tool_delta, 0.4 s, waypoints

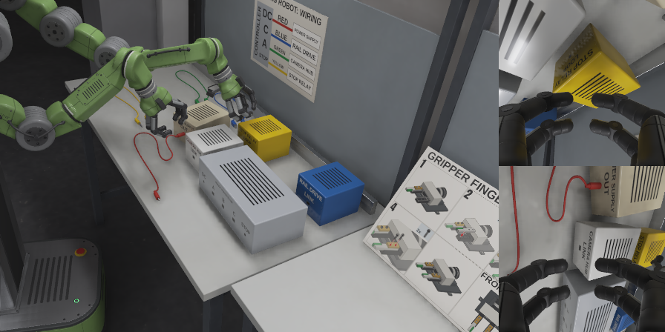R -181 762 1270, 44 88 19, 68 -47 57, 30, tips 18 -23 131, 18 23 131, -18 23 131, -18 -23 131. L 53 769 1391, 57 82 -6, 27 -11 96, 20, tips 18 18 131, 18 -18 130, -18 -18 131, -18 18 131. Base. Camera 1726, 4 57 82, 100 -7 0

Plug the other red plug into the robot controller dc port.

R499499499t500500500i500501500m500500500r500500500 L499499500500500500501t500500500i500501500m500501500r500499500 B556529387
